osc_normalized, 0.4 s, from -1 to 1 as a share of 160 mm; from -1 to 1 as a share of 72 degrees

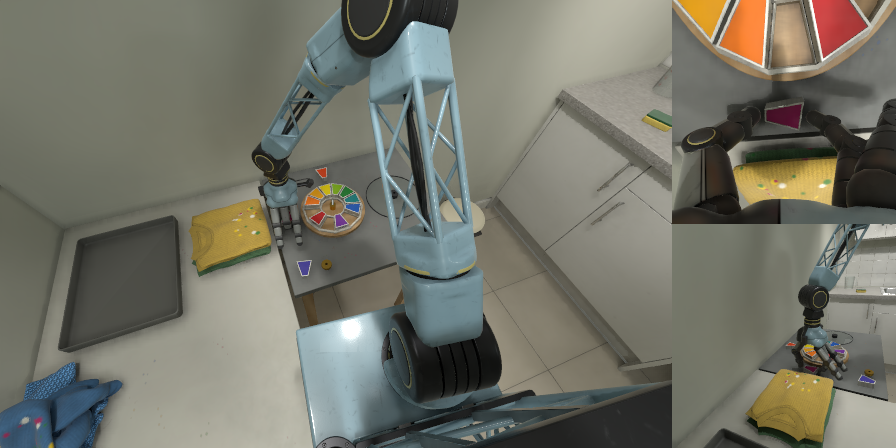R 613 216 33, 1 0 -100, -100 5 -1, 63, tips 0 -45 176, 30 125 157, 0 42 178, -30 125 157. Camera 10 187 824, 55 -13 -83, -23 -97 0

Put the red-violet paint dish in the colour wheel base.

[0.001, 0.008, -0.023, 0.000, 0.000, 0.000, 0.21, 0.000, 0.015, -0.001, 0.000, 0.000, 0.000, 0.000, -0.019, 0.000, 0.000, 0.000, 0.000]
